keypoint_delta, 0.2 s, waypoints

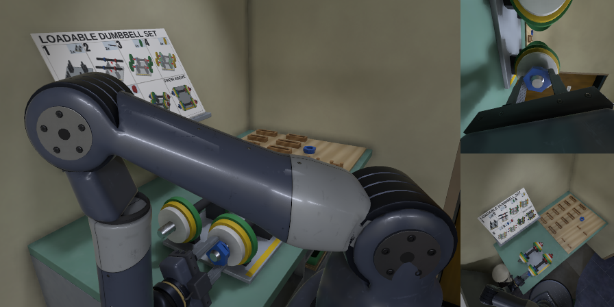R -43 432 536, 54 1 84, -28 -94 19, 46. Base. Camera 517, -1 37 93, 100 3 0

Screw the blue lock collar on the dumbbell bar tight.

R500499500506514495497487502 B500500500
